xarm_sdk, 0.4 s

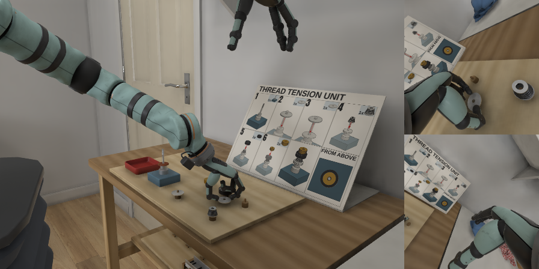R 510 38 382, 0 0 -100, 100 0 0, 81, tips 13 -10 103, 18 89 104, 3 89 105. L 531 218 21, 0 0 -100, -98 19 0, 16, tips 14 -19 91, 14 -58 92, 5 -37 55. Base. Camera 234 -437 367, 33 91 -24, 94 -35 -1
right.set_servo_cartesian([509.9, 37.5, 382.2, -179.7, -0.1, 90.1])
right.set_gripper_position(850)
right.move_thumb(12.6, -10.3, 103.3)
right.move_index(17.8, 89.0, 104.3)
right.move_middle(3.4, 89.5, 105.3)
left.set_servo_cartesian([531.4, 217.7, 21.3, -179.9, -0.1, -101.0])
left.set_gripper_position(164)
left.move_thumb(13.9, -19.2, 90.8)
left.move_index(14.3, -57.9, 92.0)
left.move_middle(5.3, -36.7, 55.5)
base.move(0.0, 0.0, 0.0)

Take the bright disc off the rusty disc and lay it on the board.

right.set_servo_cartesian([509.9, 37.4, 382.1, -179.8, -0.1, 90.1])
left.set_servo_cartesian([532.5, 217.5, 29.9, -179.9, -0.1, -101.0])
left.set_gripper_position(8)
left.move_thumb(13.8, -21.2, 89.8)
left.move_index(14.5, -53.7, 90.5)
left.move_middle(5.3, -36.9, 56.0)
base.move(0.2, -0.1, 0.0)
